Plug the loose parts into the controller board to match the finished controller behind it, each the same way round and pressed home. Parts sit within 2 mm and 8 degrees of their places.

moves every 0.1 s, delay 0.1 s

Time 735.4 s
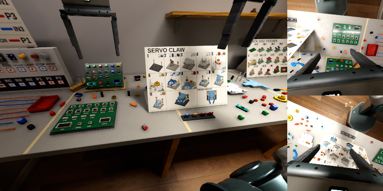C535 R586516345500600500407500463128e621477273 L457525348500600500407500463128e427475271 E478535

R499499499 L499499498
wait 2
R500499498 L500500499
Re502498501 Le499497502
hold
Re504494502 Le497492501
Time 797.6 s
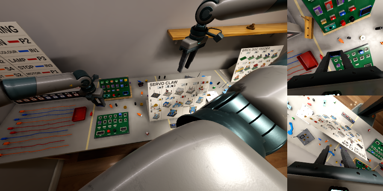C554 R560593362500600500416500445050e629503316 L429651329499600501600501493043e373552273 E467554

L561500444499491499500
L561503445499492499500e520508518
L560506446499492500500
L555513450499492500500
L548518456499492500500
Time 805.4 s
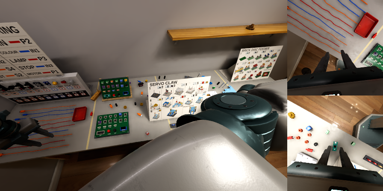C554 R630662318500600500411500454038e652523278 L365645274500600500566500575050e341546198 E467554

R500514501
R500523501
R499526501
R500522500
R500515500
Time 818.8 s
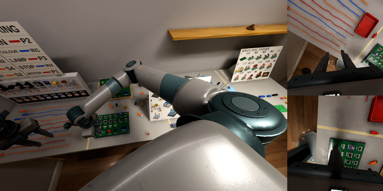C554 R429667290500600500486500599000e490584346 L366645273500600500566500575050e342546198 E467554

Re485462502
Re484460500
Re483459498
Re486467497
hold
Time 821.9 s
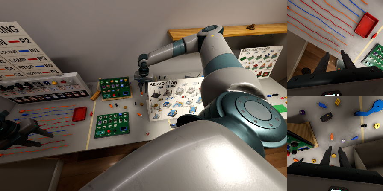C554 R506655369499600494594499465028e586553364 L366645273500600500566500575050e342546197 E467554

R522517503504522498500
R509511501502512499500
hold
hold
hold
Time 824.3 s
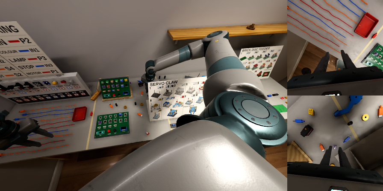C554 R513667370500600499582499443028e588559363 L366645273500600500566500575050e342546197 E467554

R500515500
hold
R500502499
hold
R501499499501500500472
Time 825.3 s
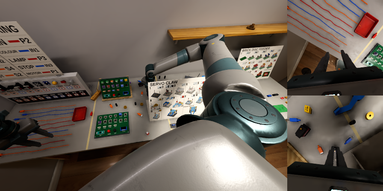C554 R513671371500600500582500443010e587561363 L366645273500600500566500575050e342546197 E467554

R500492499
R500484499500499500500e500490501
R498470499500494501500
R494461499499487501500
R481461498498477501500
R465467495496469502500
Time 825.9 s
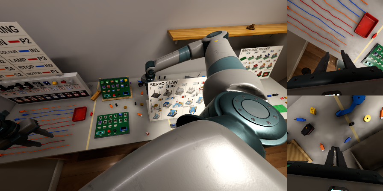C554 R512662370499600500587501451010e588555363 L366645273500600500566500575050e342546197 E467554

R451477487496462501500
R444484478496459501500e444492516
R442488466498455500500
R445489457500453500500
R447490448502451500500
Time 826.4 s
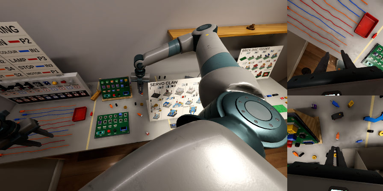C554 R491653362501600494600500508010e566552369 L366645273500600500566500575050e342546197 E467554

R449491445503451500500e429495505
R449494443503451502500e429496501
R449497443502451503500e429497497
R448500443501452503500
R447502443501453503500
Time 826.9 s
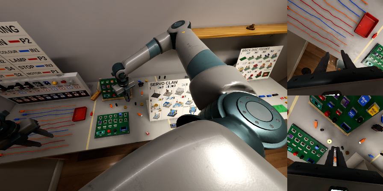C554 R468650339502600500568499573010e536550370 L366645273500600500566500575050e342546197 E467554

R447505443500456503500
R448507445499459502500
R452512450499462501500
R459517458499464500500
R473520471500471501500
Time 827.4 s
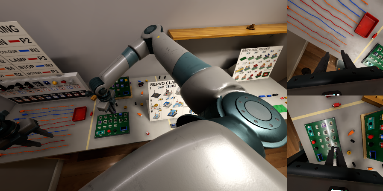C554 R446654316500600500511500599010e507554361 L366645273500600500566500575050e342546198 E467554

R486518484500478501500
R497512494500488501500
hold
R501500500
hold
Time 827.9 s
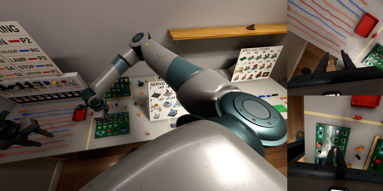C554 R440660310500600500486500599010e501558358 L366645273500600500566500575050e342546198 E467554

hold
hold
hold
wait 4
R503499500
hold
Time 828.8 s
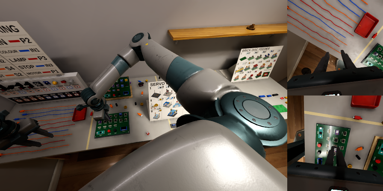C554 R440660310500600500486500599010e501558358 L366645273500600500566500575050e342546198 E467554

hold
hold
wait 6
R501505500
R501511500e497505498
R501515500
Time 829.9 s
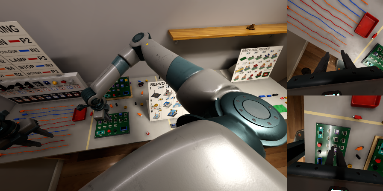C554 R440660310500600500486500599010e501559358 L366645273500600500566500575050e342546198 E467554

R501515499
R502513499
R502510499
R501508500
R501507500
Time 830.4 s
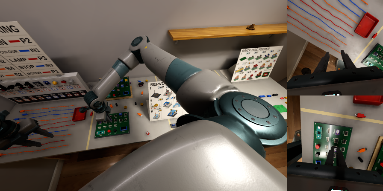C554 R440667310500600500486500599010e500562358 L366645273500600500566500575050e342546198 E467554

R501507500
R501507500
R502509500
R502511500
R501511500
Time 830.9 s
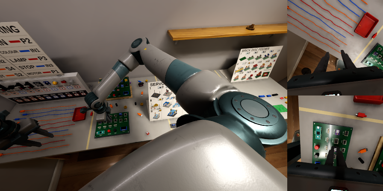C554 R440668311500600500486500599010e500563358 L366645273500600500566500575050e342546198 E467554

hold
R501511500500499500500
hold
hold
R502505500
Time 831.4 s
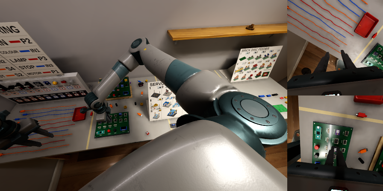C554 R440668311500600500486500599010e499563358 L366645273500600500566500575050e342546199 E467554

R502500500
R502499500
hold
hold
R501499500500500500510
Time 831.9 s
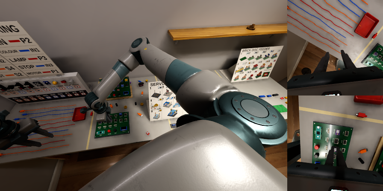C554 R440668310500600500486500599010e501563358 L366645273500600500566500575050e342546198 E467554

R501500500500500500507
hold
hold
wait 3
R501493499
R502483501500502500500
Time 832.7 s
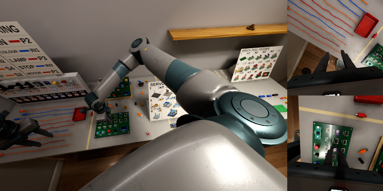C554 R440668310500600500486500599017e500563358 L366645273500600500566500575050e342546198 E467554

R506466509500513502500
R513453520500526504504
R523447535501536506500
R531448547501540506505
R537455557502540506500
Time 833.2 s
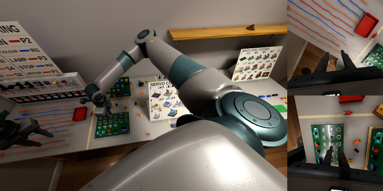C554 R445652318495600501516500599023e516552365 L366645273500600500566500575050e343546198 E467554

R540462563502540506500e571474517
R542471567503541506500
R544478569504542505505
R546486571505543504500
R547492572506543503500
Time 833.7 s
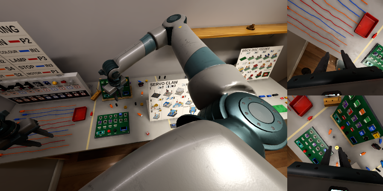C554 R462638346489599510570501571028e546544370 L366645273500600500566500575050e342546197 E467554

R547498572506542503500
R547501570507541502504e541503497
R544506565507538501500e533504498
R541510560506536501500e524506497
R540517558506535500500
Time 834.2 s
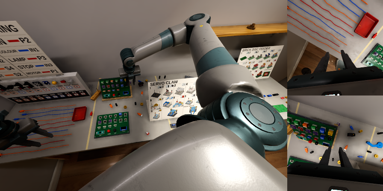C554 R481638376496597523598500517032e565545369 L366645273500600500566500575050e342545197 E467554

R541525558506536499500
R541529558507536499500
R540534555507536498500
R537537548506534498500
R532536540506532497500e482522502
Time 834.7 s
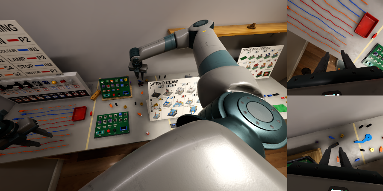C554 R498648401512595529593500464032e568552369 L366644273500600500566500575050e342545197 E467554

R524531529505527498500
R516524518504521498500
R509515508503513499500
hold
hold
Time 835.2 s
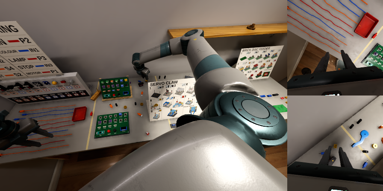C554 R507661411524593528576500435032e563559369 L366645273500600500566500575050e342546197 E467554

L501499499
hold
hold
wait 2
R499499500
hold
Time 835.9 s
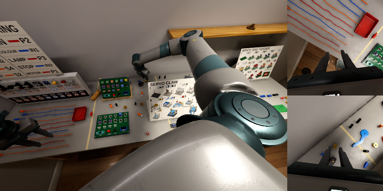C554 R507661411524593529576500435032e563559369 L366645273500600500566500575050e342546197 E467554

hold
R501499499
hold
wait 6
R502505500
R505512502500499500500
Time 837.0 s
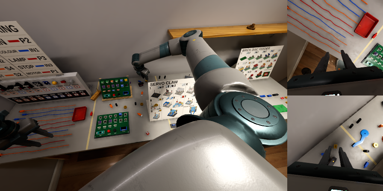C554 R506661412524593529576500435032e562559369 L366645273500600500566500575050e342546197 E467554

R507520504
R508524506
R506520505
R504513504
R502506501
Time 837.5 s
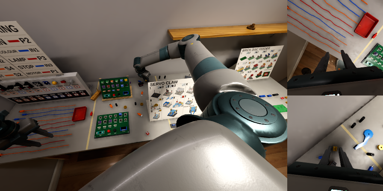C554 R509670414524593528576500435032e562564368 L366645273500600500566500575050e342546197 E467554

hold
hold
R501499500500500500468
hold
hold
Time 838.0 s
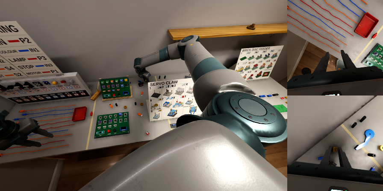C554 R509671414524593529576500435014e562565369 L366645273500600500566500575050e342546197 E467554

R500499499
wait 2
R499492497
R497483494500499500500
R493471490500494500500e505482501
R489463485500488500500e508478501
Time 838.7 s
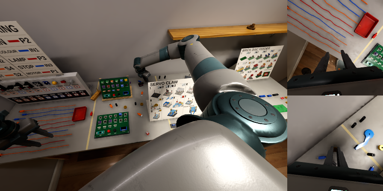C554 R508667413524593529577500436014e563562369 L366645273500600500566500575050e342546197 E467554

R486457478500480500500e511472501
R483455471499473500500e517474499
R479454461499466500500e519472498 Le500498503
R476453452499461500500
R472457441500456500500
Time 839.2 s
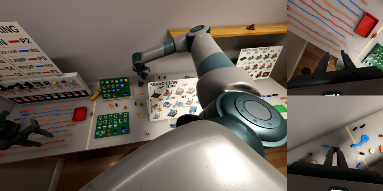C554 R501650402512593536595500468014e571551368 L366646273500600500566500575050e342546198 E467554

R469462435500453500500
R469473433499453500500
R470483435499455500500e498488499
R473492439499458499500
R474497442499461500500
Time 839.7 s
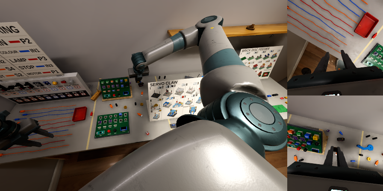C554 R488636375487592536594500534014e574543367 L366645273500600500566500575050e342546198 E467554

R477501446499464500500
R478504448499466500500
R479508449499466500500
R478513447499465500500
R477522443499461501500
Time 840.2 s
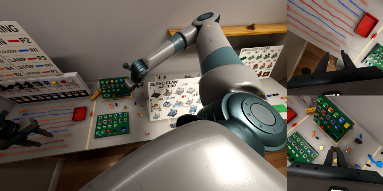C554 R477637352472593524563499577014e568544369 L366645273500600500566500575050e342545198 E467554

R476531438499457501500
R477540438499454501500
R480544443500455500500e458519503 Le500499502
R487540460500463501500e465513501
R493530477500473501500e478506501
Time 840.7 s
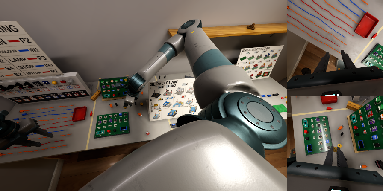C554 R468653327463593502504499600014e552552370 L366645273500600500566500575050e342545198 E467554

R499517490499485501500e491502500
Re497501500
hold
hold
hold
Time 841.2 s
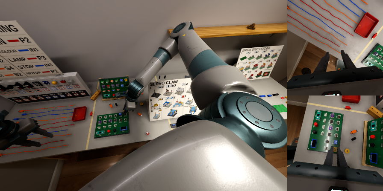C554 R466658323463593494486500599014e550551370 L366644273500600500566500575050e342545197 E467554

hold
hold
hold
hold
hold
hold
R501500499
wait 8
R501505499
R501511499
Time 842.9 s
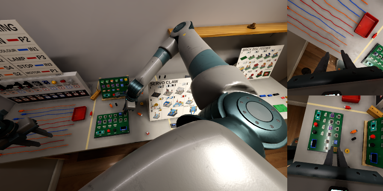C554 R466658323463593495486500599014e550552370 L366644273500600500566500575050e342545197 E467554

R501515499
R501515500
R501512500
R501510499
R501508499
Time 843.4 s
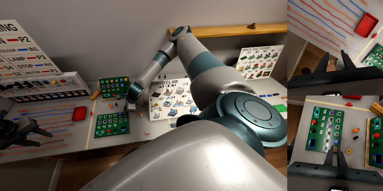C554 R467664323463593494486500599014e549557370 L366644273500600500566500575050e342545197 E467554

R501508499
R501507499
R501507500
R501509500
R501512500500499499500
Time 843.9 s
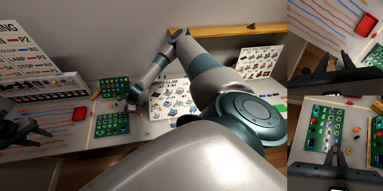C554 R466666324462592495486500599014e549559370 L366644273500600500566500575050e342545198 E467554

hold
hold
hold
R502505500
R502500499
R502499499
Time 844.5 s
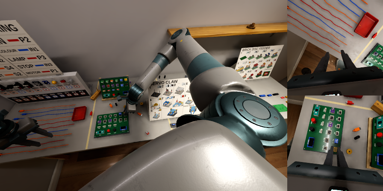C554 R466666324462592494485500599014e549558371 L366644273500600500566500575050e342545198 E467554

hold
hold
hold
hold
hold
